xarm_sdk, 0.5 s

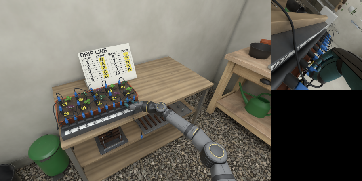R 772 92 934, 99 13 -10, -13 99 -1, 7, tips 12 30 104, 18 49 105, 3 49 104. Base. Camera 152 310 1544, 71 -31 -63, -40 -92 0
arm.set_servo_cartesian([771.5, 92.1, 933.6, -175.4, 84.2, -167.8])
arm.set_gripper_position(69)
arm.move_thumb(12.4, 29.8, 103.9)
arm.move_index(18.5, 48.8, 105.1)
arm.move_middle(3.4, 49.1, 104.2)
base.move(0.0, 0.0, 0.0)

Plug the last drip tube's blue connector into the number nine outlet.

arm.set_servo_cartesian([771.5, 91.4, 926.4, -174.8, 84.0, -167.3])
arm.set_gripper_position(0)
arm.move_thumb(17.0, 58.7, 89.4)
arm.move_index(16.3, 29.3, 95.9)
arm.move_middle(4.0, 38.4, 99.1)
